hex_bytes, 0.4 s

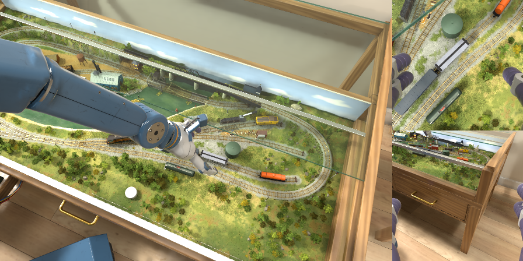R 203 628 -290, -5 22 97, 99 -14 8, 126, tips 0 -75 146, 12 74 147, -12 74 147. L 10 672 294, 48 86 16, 39 -5 -92, 103, tips 0 61 146, 12 -59 147, -12 -59 147. Camera 796, -1 89 46, 100 1 0

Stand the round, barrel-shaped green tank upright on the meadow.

80080080080080080000080080080080080080080080080081881D8A28F48AD7E34538007E880180083E7FF80083E7FF
